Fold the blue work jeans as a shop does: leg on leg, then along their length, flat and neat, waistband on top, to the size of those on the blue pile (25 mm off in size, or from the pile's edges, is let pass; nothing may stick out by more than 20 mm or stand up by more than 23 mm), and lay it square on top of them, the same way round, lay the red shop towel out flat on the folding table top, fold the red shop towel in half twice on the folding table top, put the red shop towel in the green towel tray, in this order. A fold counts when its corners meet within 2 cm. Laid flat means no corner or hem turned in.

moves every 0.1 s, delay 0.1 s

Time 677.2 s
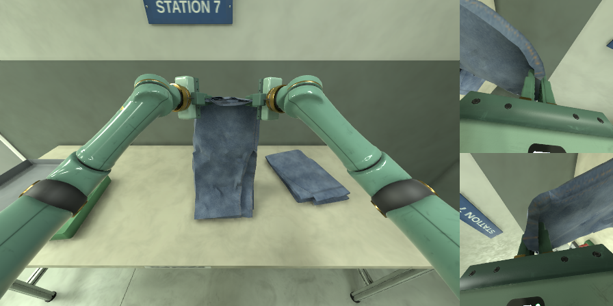C536 R516546385452531582501594465009e589567300 L484543387547530583500406534008e415566298 E500537

R501521523 L498523521
R502520523 L499523521
R502522523 L498523520
R501523524 L498523520
R501523523 L498523521
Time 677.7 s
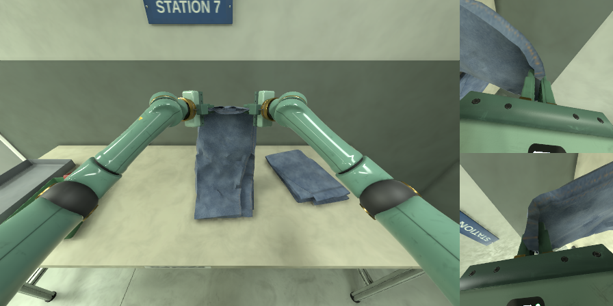C536 R516558398452531582501594465009e583568301 L484555399547530583500406533008e419569299 E500537

R501522522 L498523522
R502524521 L500524522
R502523520 L500523521
R502523520 L499524520
R501520518 L499522518
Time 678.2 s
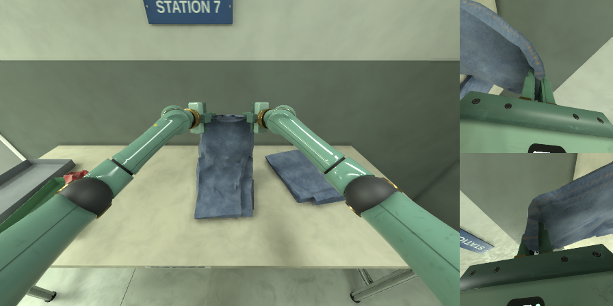C536 R516571410452531582501594465009e575567303 L484568410547530583500406533008e427568301 E500537

R501512511 L498514512
hold
hold
hold
hold
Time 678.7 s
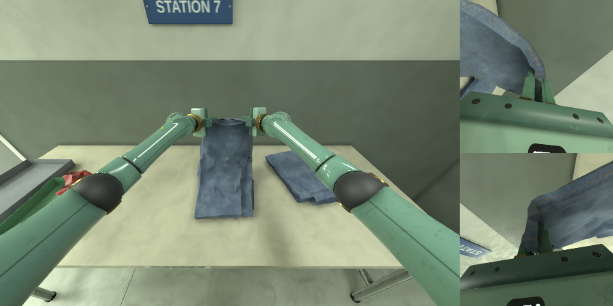C536 R516575414452531582501594465009e572566304 L484573415547529583500406533008e430567302 E500537

L499500500
hold
hold
hold
hold
